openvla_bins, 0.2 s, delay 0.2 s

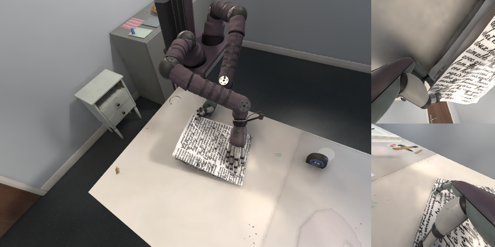R 300 139 897, 39 67 63, -43 74 -52, 114, tips 17 -44 126, 21 116 139, 4 171 116, -18 161 111, -41 136 96. L 62 -21 984, -76 54 -37, 3 -53 -85, 0, tips 14 -29 141, 15 -43 142, 7 -37 66, -9 -37 58, -23 -36 52. Camera 1754, -13 -57 -81

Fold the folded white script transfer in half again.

128 128 128 128 128 128 255 128 128 128 128 128 128 128 128 128 128 128 128 128 128 128 128 125 126 128 128 128 11 127 144 130 127 107 131 127 130 136 128 131 135 128 129 132
